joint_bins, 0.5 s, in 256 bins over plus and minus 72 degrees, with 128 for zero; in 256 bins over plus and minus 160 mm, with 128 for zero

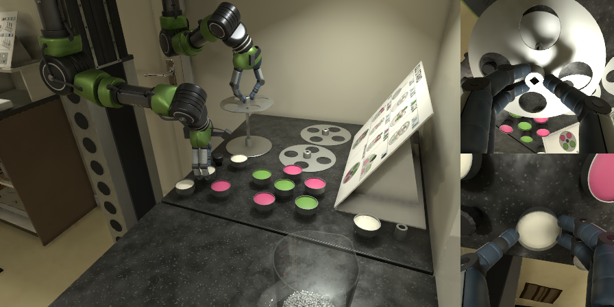R joints -6 -13 97 39 -93 77, 351 -125 896, 0 0 -100, 30 -95 0, 44, tips 0 -30 145, 12 32 147, -12 30 147. L joints -30 -9 120 -36 -97 -113, 393 108 1043, -3 -4 -100, 70 71 -5, 13, tips 0 15 144, 12 -16 146, -12 -16 146. Torso joints 822. Base. Camera 771 -762 1353, -41 78 -48, 90 43 -7

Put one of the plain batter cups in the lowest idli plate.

128 128 128 128 128 128 58 128 128 128 128 128 128 128 128 128 128 128 126 128 130 129 0 128 128 128 128 128 128 128 128 128 128 128 128 128
